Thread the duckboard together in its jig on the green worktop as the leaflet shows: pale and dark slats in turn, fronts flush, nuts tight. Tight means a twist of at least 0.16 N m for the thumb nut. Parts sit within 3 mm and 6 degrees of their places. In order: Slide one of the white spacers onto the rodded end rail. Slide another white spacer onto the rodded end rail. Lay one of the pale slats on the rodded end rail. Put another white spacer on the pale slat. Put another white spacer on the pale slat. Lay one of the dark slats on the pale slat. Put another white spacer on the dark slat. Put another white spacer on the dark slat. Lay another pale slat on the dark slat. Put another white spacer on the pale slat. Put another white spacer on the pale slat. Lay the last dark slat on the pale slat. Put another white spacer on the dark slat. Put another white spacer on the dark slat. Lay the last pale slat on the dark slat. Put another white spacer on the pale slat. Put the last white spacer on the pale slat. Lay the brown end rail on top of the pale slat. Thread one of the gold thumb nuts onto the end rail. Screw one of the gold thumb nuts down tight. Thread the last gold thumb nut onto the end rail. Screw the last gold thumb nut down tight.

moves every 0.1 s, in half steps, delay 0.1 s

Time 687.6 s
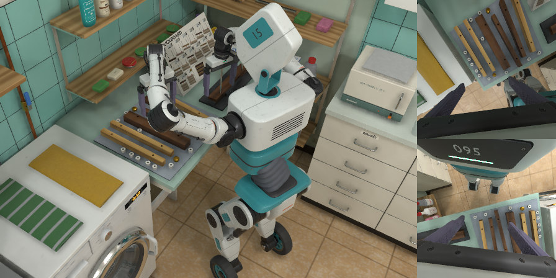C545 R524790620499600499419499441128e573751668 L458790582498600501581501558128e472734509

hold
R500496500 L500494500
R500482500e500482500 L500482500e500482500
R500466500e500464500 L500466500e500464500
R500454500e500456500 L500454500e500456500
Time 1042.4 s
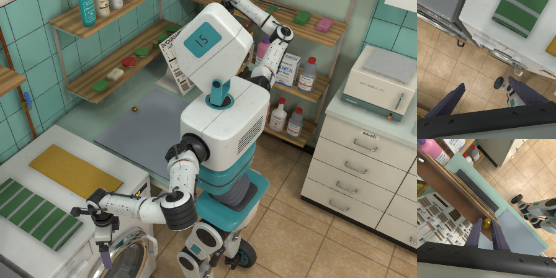C545 R530780692500600499509499400026e587745655 L428831443499600498492502600128e489730415

R500500500500546500500
R500500500500542500500
R500500500500522500500
hold
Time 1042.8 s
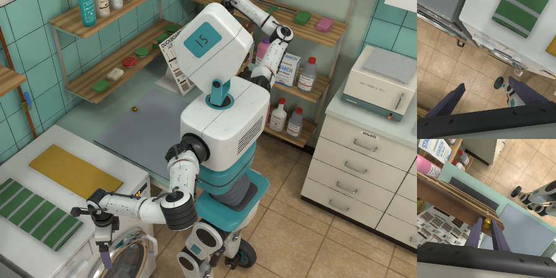C545 R530780691500600499482499402026e587745655 L428831443499600498492502600128e489730415

hold
R500500500500500500514
hold
hold
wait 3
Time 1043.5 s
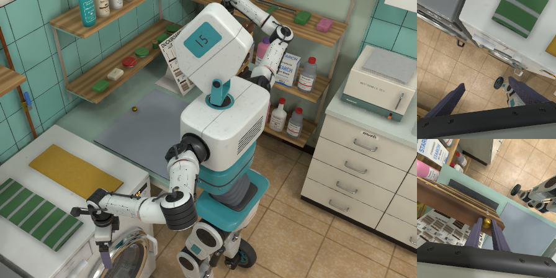C545 R530780691500600499479499402030e587745655 L428831443499600498492502600128e489730415

hold
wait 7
R500500500500490500500
R500500500500468500500
R500500500500454500500
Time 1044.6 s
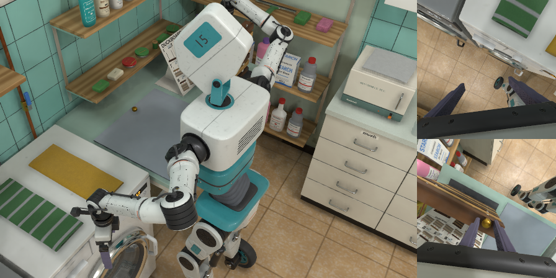C545 R530780691500600499482499402040e587745655 L428831443499600498492502600128e489730415

R500500500500448500500
R500500500500448500500
R500500500500448500500
R500500500500448500500
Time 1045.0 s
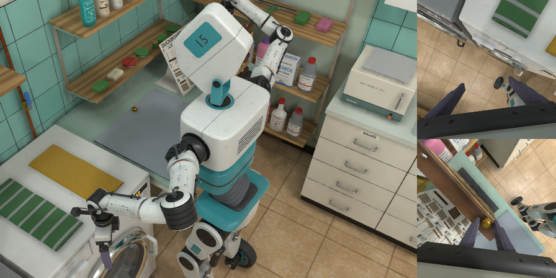C545 R529780692500600499519499402040e587745655 L428831443499600498492502600128e489730415

R500500500500448500500
R498500501500448500500
R500500500500448500500
R500500500500448500500
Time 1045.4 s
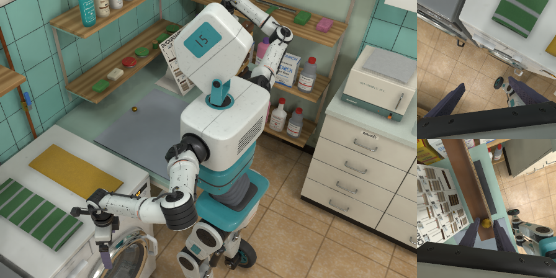C545 R529780692500600500556499417040e587746655 L428831443499600498492502600128e489730415

R500500500500448500500
R500500500500448500500
R500500500500448500500
R500500500500448500500
